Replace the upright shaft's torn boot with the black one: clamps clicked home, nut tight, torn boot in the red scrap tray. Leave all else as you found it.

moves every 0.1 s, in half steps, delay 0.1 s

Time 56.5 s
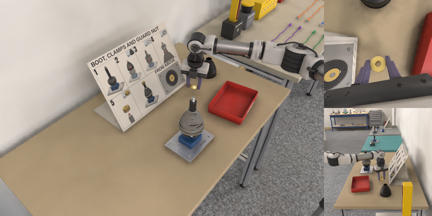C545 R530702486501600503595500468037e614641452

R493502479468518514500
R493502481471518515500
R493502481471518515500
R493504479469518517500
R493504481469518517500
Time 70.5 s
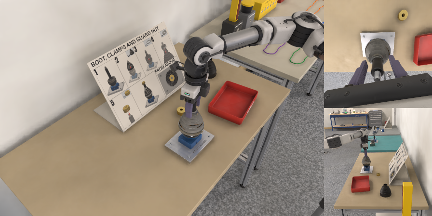C545 R521669415500600500548500588055e606611447

hold
R500500500500500500460
R500500500500500500460
R500500500500500500460
R500498500500500500460
R500500500500500500463
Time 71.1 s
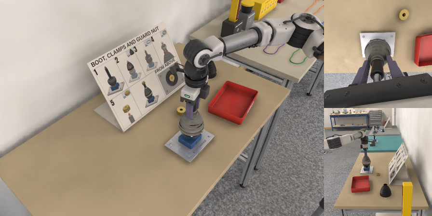C545 R521670415500600500548500588037e606611447

hold
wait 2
R500492502
R500484502
R500474502
R500476500
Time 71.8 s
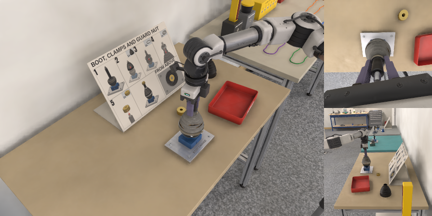C545 R521668415500600499548500588033e606610447

R500486500
hold
hold
R500474500
R500450500
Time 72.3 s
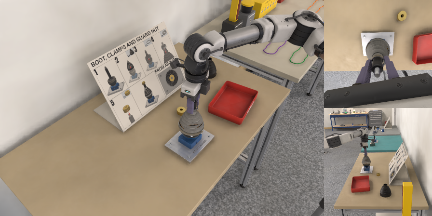C545 R521666415500600500548500588033e607609447

R500434500
R501436504
R507442521
R512450544
R519470572500502500500
